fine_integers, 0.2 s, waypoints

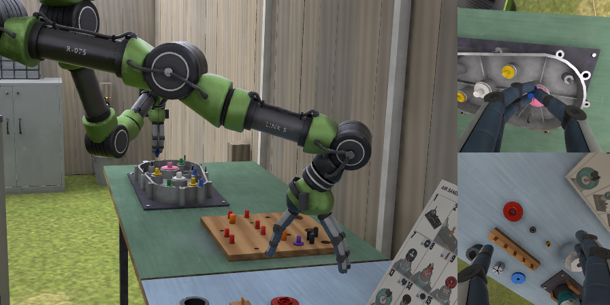R 706 -236 134, 0 -1 -100, 94 -34 0, 126, tips 0 -75 146, 12 74 147, -12 74 147. L 203 731 133, 3 -9 -100, -35 93 -9, 0, tips 0 9 145, 12 -7 146, -12 -9 147. Base. Camera 668 -1392 567, -10 97 -20, 99 11 3
70627,-23586,13390,25673,18036,-91,12610,0,-7485,14559,1151,7363,14674,-1152,7363,14674,20308,73117,13329,-5658,30746,-1449,21,0,893,14549,1151,-736,14614,-1151,-941,14681,0,0,0

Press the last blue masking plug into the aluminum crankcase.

70625,-23586,13389,25676,18040,-95,12610,0,-7483,14560,1152,7360,14675,-1151,7360,14675,17257,77702,13105,-7380,30332,-1256,0,0,571,14372,1151,-563,14554,-1152,-498,14501,3,2,3
